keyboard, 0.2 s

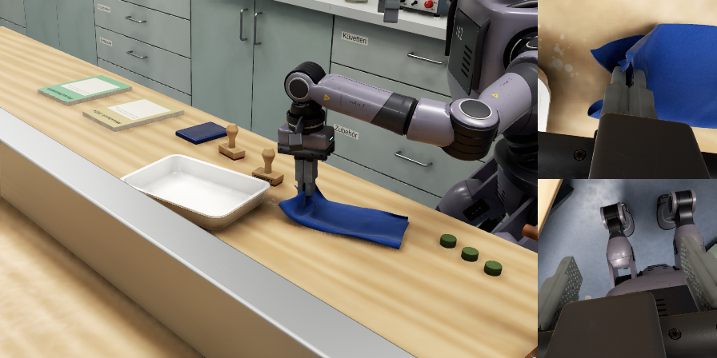R 265 287 1490, 0 100 0, 3 0 100, 94. L 93 562 1184, 7 100 4, 91 -5 -42, 5. Camera 610, 2 42 91, 100 -4 0

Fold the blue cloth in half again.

L> d24 r27 s11 j1 x4
